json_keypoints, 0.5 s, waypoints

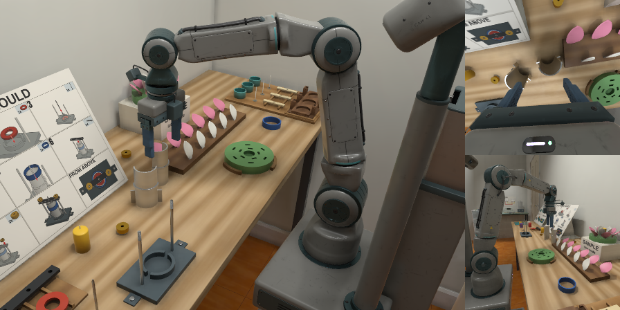R 440 215 131, 0 -1 -100, 0 -100 1, 85. Camera -120 901 649, 41 -75 -52, -86 -51 6
{"arm": {"points": [439.8, 216.1, 250.8, 440.0, 267.9, 130.5, 439.8, 162.9, 131.2]}}

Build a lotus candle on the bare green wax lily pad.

{"arm": {"points": [441.4, 328.5, 249.8, 441.5, 376.0, 129.8, 441.4, 281.0, 129.8]}}
